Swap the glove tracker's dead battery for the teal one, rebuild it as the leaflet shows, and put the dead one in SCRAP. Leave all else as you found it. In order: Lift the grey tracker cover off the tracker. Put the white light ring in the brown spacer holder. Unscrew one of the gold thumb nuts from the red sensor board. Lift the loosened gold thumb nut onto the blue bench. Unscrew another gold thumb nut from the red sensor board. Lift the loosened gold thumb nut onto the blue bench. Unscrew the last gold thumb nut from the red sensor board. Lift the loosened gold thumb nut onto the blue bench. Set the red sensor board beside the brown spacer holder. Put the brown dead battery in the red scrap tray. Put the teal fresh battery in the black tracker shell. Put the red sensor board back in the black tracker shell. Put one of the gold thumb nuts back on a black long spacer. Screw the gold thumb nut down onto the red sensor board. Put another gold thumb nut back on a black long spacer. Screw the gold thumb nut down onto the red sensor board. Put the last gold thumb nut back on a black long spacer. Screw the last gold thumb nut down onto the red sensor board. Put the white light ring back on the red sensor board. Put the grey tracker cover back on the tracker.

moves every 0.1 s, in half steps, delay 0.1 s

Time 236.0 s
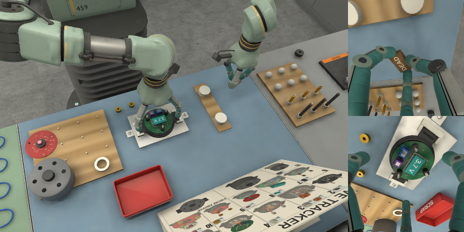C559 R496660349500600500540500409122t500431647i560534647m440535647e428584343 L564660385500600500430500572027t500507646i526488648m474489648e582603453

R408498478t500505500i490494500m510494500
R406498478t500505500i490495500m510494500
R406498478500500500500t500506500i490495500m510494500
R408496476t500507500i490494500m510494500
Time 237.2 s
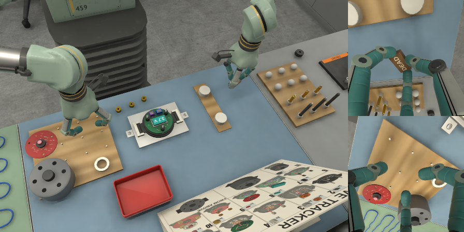C559 R448660336500600500540500409046t500463640i524514633m476514633e380582337 L564660385500600500430500572027t500507646i526488648m474489648e582603454

R406498478t500510493
R406498478t500508497
R408498476t500504501i499500500
R408498476t500496503i496498499m504498499
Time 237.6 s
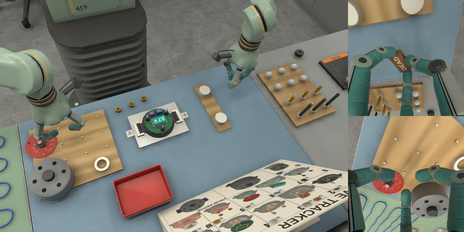C559 R432660332500600500540500409035t500474633i521512632m478513632e364583340 L564660385500600500430500572027t500507646i526488648m474489648e582603454

R410502476t500494501i500500501m501500500
R416508479t500503498i501500500
R439520485
R465526492i501500500
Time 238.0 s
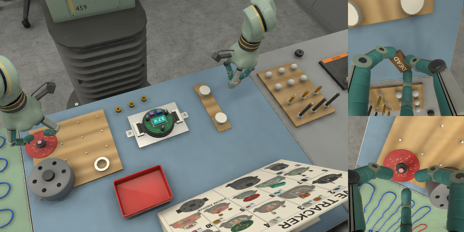C559 R418662328500600500540500408034t500473633i521512632m480512632e351585345 L564660385500600500430500572027t500507646i526488648m474489648e582603453

R488520499
hold
hold
hold
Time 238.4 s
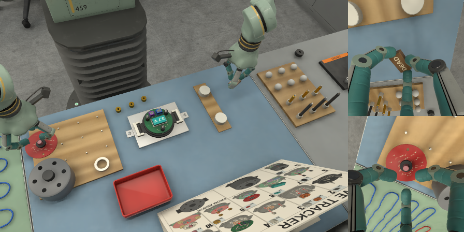C559 R416665327500600500540500409033t500475632i521512633m479512632e350587345 L564660385500600500430500572027t500507646i526488648m474489648e582603453

R498498502
R498500502
R498512500
R498526500
R498536500
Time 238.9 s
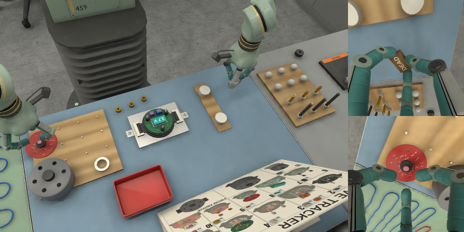C559 R416666327500600500540500409033t500475632i521512633m479512632e351588344 L564660385500600500430500572027t500507646i526488648m474489648e582603453

R498540500500502500500
R498540502
R498538502
R498530502
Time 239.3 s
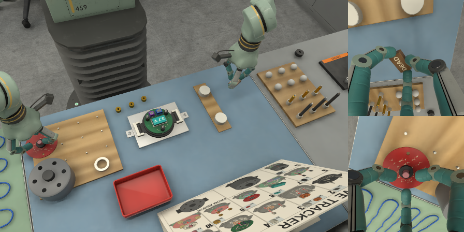C559 R416673327500600500540500408033t500475632i521512633m479512632e351592343 L564660385500600500430500572027t500507646i526488648m474489648e582603453

R498520502
R500510502
R500502502
hold
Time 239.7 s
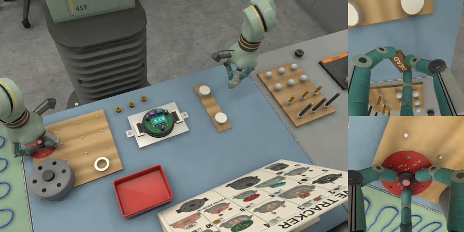C559 R416677327500600500540500408033t500475632i521512633m479512632e352593342 L564660385500600500430500572027t500507646i526488648m474489648e582603453

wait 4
R500498502
hold
hold
Rt500508500i493496500m506496500 Li479503493
Rt500501500i498499500m501499500
Rt500502499i496498498m504497498
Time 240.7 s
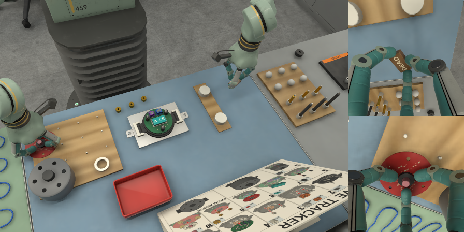C559 R416677327500600500540500408025t500480633i518510633m482511632e352593342 L564660385500600500430500572027t500507646i526488648m474489648e582603453

Rt500503500i495498500m504497500
Rt500504500i496498500
Ri497498501
Rt500500499i499499499m501500499
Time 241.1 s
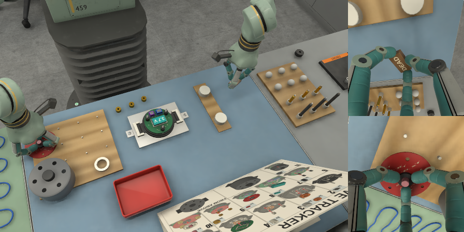C559 R416677327500600500540500408021t500481632i516509633m484509632e352593342 L564660385500600500430500572027t500507646i526488648m474489648e582603453

Rt500502498i496498497m504498497
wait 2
R500492502i496498497m505498497
R500484502t500503498i495497496m505497496 Li479504493
R500466502t500504498i494497496m506497496
R504448502m507496496e503468506
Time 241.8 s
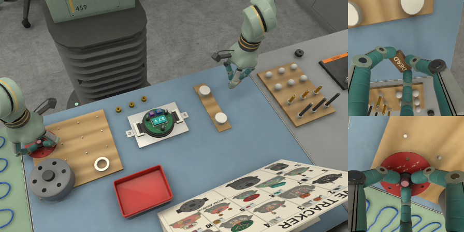C559 R416676327500600500540500408021t500480632i516509632m484509632e352592342 L564660385500600500430500572027t500507646i526488648m474489648e582603453

R521426506
R545416513
R580432523
R605460529
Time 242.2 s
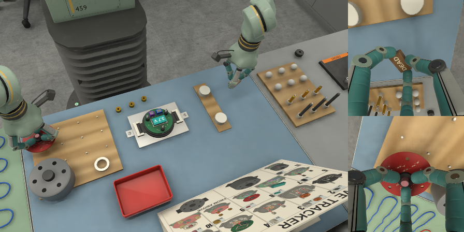C559 R421664328500600500540500408021t500480632i516509632m484509632e357584342 L564660385500600500430500572027t500507646i526488648m474489648e582603453

R623484533
R629494534
R629496536
R629498536
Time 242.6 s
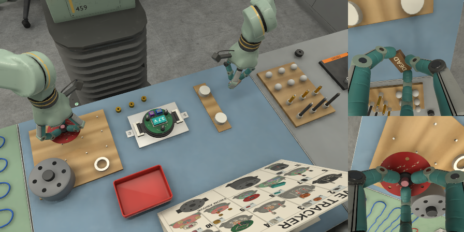C559 R442661333499600500540501408021t500480632i516509632m484509632e378582337 L564660385500600500430500572027t500507646i526488648m474489648e582603453

R627498536
R629498536
R627498536
R627498534
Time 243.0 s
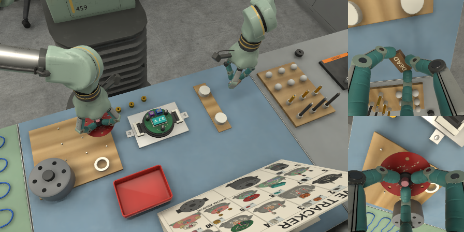C559 R465661339499600500539501408021t500481632i516509632m484509632e401583336 L564660385500600500430500572027t500507646i526488648m474489648e582603453

R627496534
R627498534
R621498533
R609502532
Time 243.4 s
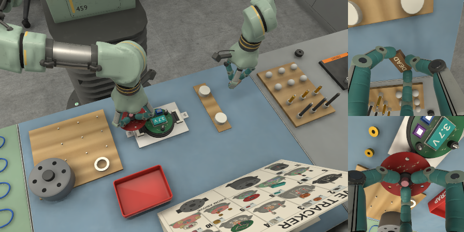C559 R488661345499600500540501408021t500481632i516509632m484509632e423584341 L564660385500600500430500572027t500507646i526488648m474489648e582603453

R580508523
R549514515
R519512506 Lm522504492
hold
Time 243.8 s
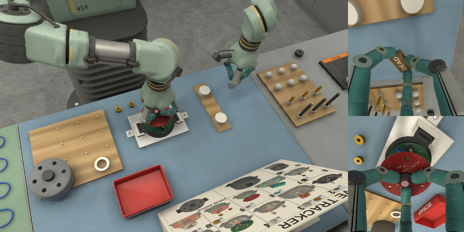C559 R502663349499600500540501408021t500481632i516509632m484509632e434587345 L565660385500600500430500572027t500507646i526488648m474489648e582603453

hold
hold
hold
R498500500
R498504500500502498500
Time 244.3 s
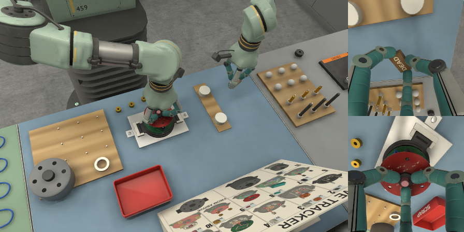C559 R503663349500600500540500408021t500481632i516509632m484509632e434588345 L564660385500600500430500572027t500507646i526488648m474489648e582603453

R498506500
R498506502m507496495
R498504502
R498506502
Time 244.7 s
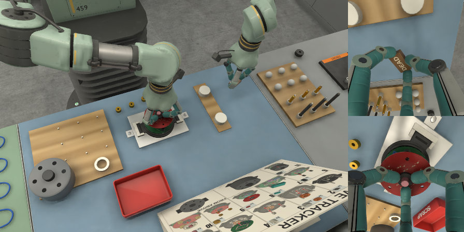C559 R503664348500600500539500408021t500481632i516509632m484509632e434589344 L564660385500600500430500572027t500507646i526488648m474489648e582603453

hold
R496504502
hold
hold
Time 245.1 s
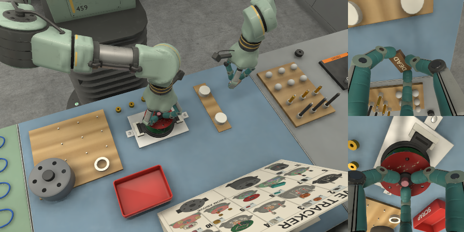C559 R503666349500600500539500408021t500481632i516509632m484509632e434589344 L564660385500600500430500572027t500507646i526488648m474489648e582603453

R498498500
hold
hold
R498502502
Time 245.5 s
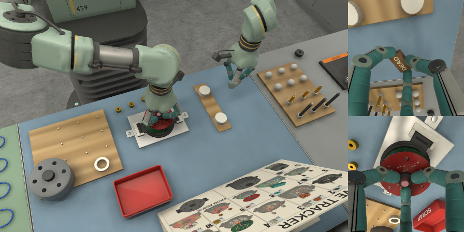C559 R503666348500600500539500408021t500481632i516509632m484509632e434590344 L564660385500600500430500572027t500507646i526488648m474489648e582603453

R498506502
R498510502
R498510502
hold
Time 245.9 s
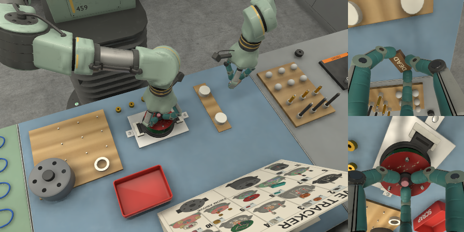C559 R503668348500600500539500408021t500481632i516509632m484509632e434591344 L564660385500600500430500572027t500507646i526488648m474489648e582603453

Li479505493
R496498502
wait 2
Ri494498497m508496494
hold
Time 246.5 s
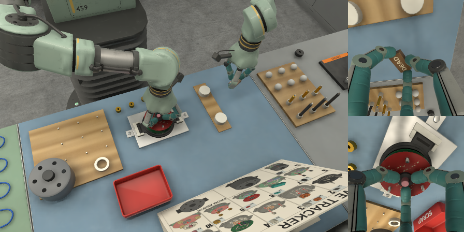C559 R503668349500600500539500408021t500481632i516509632m484509632e434591344 L564660385500600500430500572027t500507646i526488648m474489648e582603453

hold
R496500500
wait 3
Rt500502499i497499498m504498497
Rt500500501i499500500m501500500
Rt500498500i501501500m499501500
Rt500497500i503502500m497502500
Rt500495500i504502500m496502500
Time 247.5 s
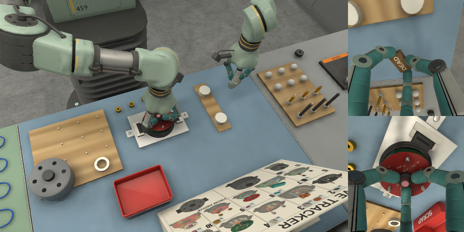C559 R503668348500600500539500408022t500480632i516509632m484509632e434591344 L564660385500600500430500572027t500507646i526488648m474489648e582603453

Ri505503500m495502500
Rm496502500
hold
Rm499501501
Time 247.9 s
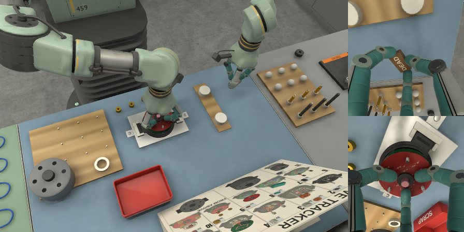C559 R503669348500600500539500408033t500475632i521512632m478512632e434591344 L564660385500600500430500572027t500507646i526488648m474489648e582603453

hold
R498492502
R498484502
R498472502
R496462502
R496460502i500500501
